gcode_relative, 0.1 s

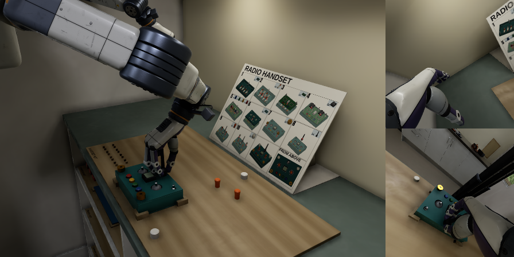R 389 -272 67, 0 -1 -100, -100 10 0, 10, tips 14 33 125, 24 57 126, 7 60 125, -10 40 63, -21 39 56. L 665 167 268, 0 0 -100, -100 1 0, 96, tips 15 12 123, 21 -106 124, 4 -106 125, -13 -106 122, -28 -104 102. Base. Camera 21 -934 509, 53 75 -39, 82 -58 0

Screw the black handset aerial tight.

T1 G91 G1 X0.0 Y0.0 Z0.0 A0.0 B0.1 C-10.2 S0.0
T1 M100 (little) 0.1 1.0 -0.8
